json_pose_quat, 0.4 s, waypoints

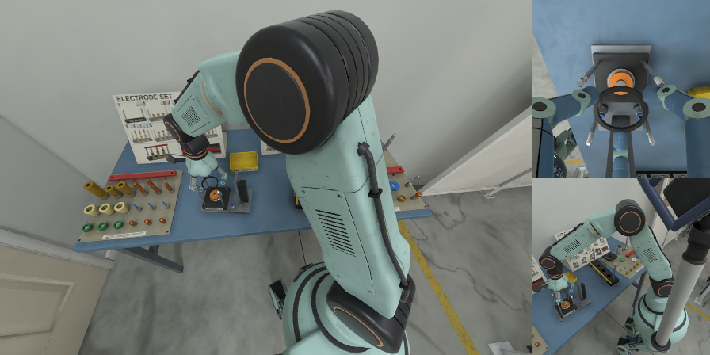R 445 221 997, 2 3 -100, 56 -83 -2, 54, tips 0 -34 147, 29 17 146, -32 18 146. Base. Head -24 54. Camera 39 180 1520, 53 -24 -81, -41 -91 0
{"arm": {"position": [0.445, 0.221, 0.997], "rotation": [0.013, -0.957, -0.291, -0.013], "gripper": 0.054, "thumb": [0.000, -0.034, 0.147], "index": [0.029, 0.017, 0.146], "middle": [-0.032, 0.018, 0.146]}, "base": [0.000, 0.000, 0.000], "head": [-0.419, 0.948]}

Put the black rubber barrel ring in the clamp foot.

{"arm": {"position": [0.444, 0.220, 0.962], "gripper": 0.039, "thumb": [0.000, -0.026, 0.145], "index": [0.020, 0.013, 0.143], "middle": [-0.022, 0.010, 0.143]}}
